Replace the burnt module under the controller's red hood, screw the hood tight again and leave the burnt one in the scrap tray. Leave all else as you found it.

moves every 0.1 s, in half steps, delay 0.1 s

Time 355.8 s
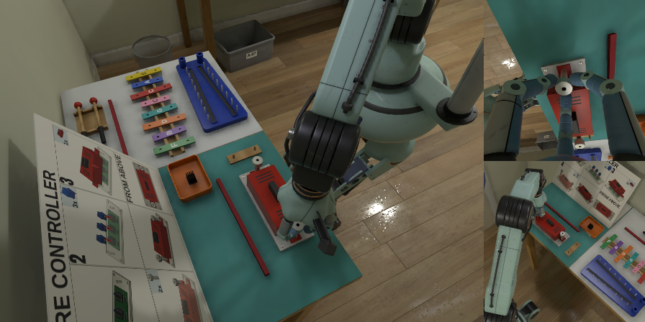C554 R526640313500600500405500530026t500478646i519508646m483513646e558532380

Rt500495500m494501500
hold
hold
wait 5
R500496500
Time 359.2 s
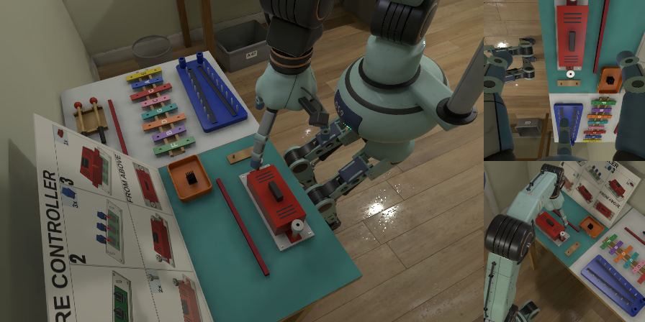C554 R516605346500600500400500508142t500418646i571541647m429541646e567514408

R478464582501488498500
R480470579503488499500
R478480573502488501500
R477486571502488501500
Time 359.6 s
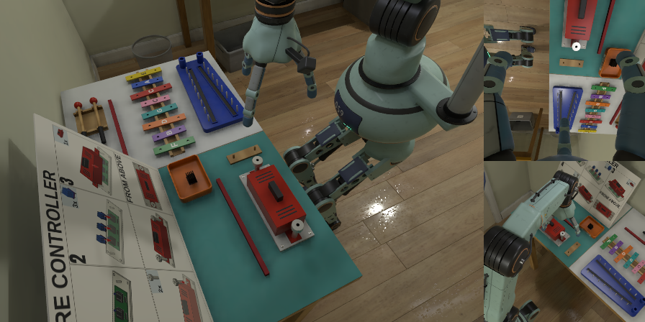C554 R511597366500600499400500497142t500418646i571541647m429541646e574509420

R478494565502490501500
R482500560502490501500
R484502550503490499500
R487500538503490499500
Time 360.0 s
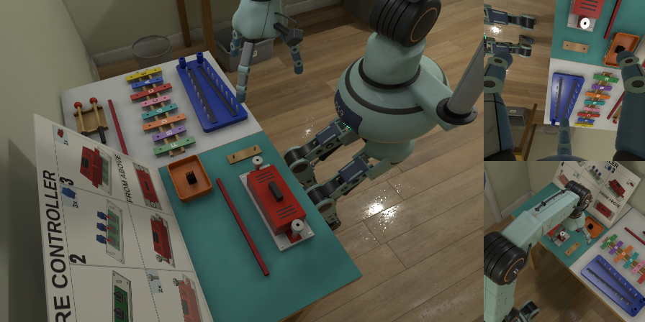C554 R506596379500600500401500489142t500418646i571541647m429541646e577508423

R490500526502492501500
R494500517500492500500
R497500507
hold
